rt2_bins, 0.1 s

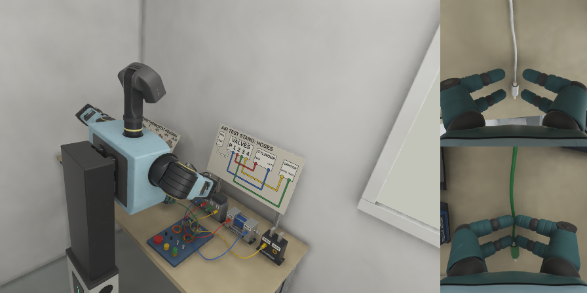R 336 107 23, 4 -17 -98, -97 -24 0, 0, tips 19 -7 110, 19 9 110, -19 9 110, -19 -8 110. L 242 289 27, 0 0 -100, -14 -99 0, 22, tips 19 19 109, 19 -19 109, -19 -19 109, -19 19 109. Base. Camera -380 -732 856, 72 57 -39, 66 -73 15

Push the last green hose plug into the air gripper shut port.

0 128 127 129 131 129 128 255 128 128 128 128 128 128 128 128 128 128 128 128 128 128 128 128 128 128 203 128 128 128 128 128 128 128 128 128 128 128 128 128 128 128
